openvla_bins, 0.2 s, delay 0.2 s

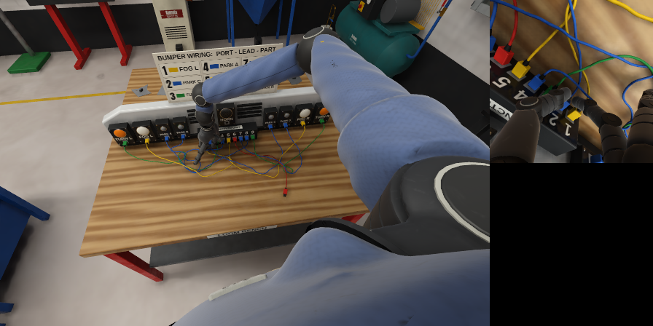R -175 -89 1134, -4 41 91, -66 68 -33, 58, tips 0 -12 178, 15 125 157, -15 12 178. Base. Head -30 53. Camera 1751, 0 -60 -80

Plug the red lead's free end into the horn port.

128 127 129 128 128 128 123 128 123 131 128 128 128 128 128 128 128 128 128 128 128
